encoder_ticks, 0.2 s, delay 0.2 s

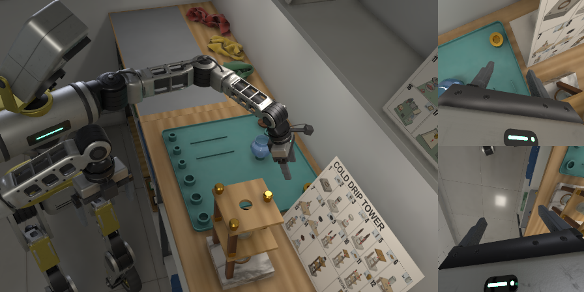R joints 105 11 -75 85 -76 109 -101, 403 4 361, 0 0 -100, 0 100 0, 110. L joints 83 80 -85 77 78 -70 -148, 467 591 177, 29 20 -94, 55 -83 -1, 70. Torso joints 435. Base. Camera 1059 -234 1205, -54 48 -69, 63 77 4
3247,2169,1200,3021,1188,3286,902,110,2998,2961,1076,2922,2937,1248,368,70,435,0,0,2048

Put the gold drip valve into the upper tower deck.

3246,2169,1199,3021,1188,3286,902,110,2928,2846,1013,2663,2918,1427,438,70,436,0,0,2048
